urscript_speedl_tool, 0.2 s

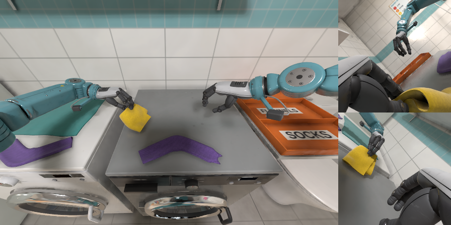R 156 255 337, -26 92 28, -78 -37 51, 26, tips 15 26 124, 21 67 125, 4 68 125. L -178 308 404, 64 77 -2, -77 64 1, 5, tips 15 -32 125, 22 -52 126, 8 -52 127. Base. Head 0 40. Camera 393, 0 65 76, 100 0 0

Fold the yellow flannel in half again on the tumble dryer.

speedl(in_tool([0.000, 0.000, 0.000, 0.00, 0.00, 0.00]), a=5) # right
rq_move(185) # right
set_thumb([0.000, 0.000, 0.000]) # right
set_index([0.000, 0.000, 0.000]) # right
set_middle([0.000, 0.000, 0.000]) # right
speedl(in_tool([0.000, 0.068, 0.016, 0.03, 0.00, 0.00]), a=5) # left
rq_move(255) # left
set_thumb([0.000, 0.000, 0.000]) # left
set_index([0.000, 0.000, 0.000]) # left
set_middle([0.000, 0.000, 0.000]) # left
set_base([0.000, 0.000, 0.00])
set_head([0.00, 0.00])
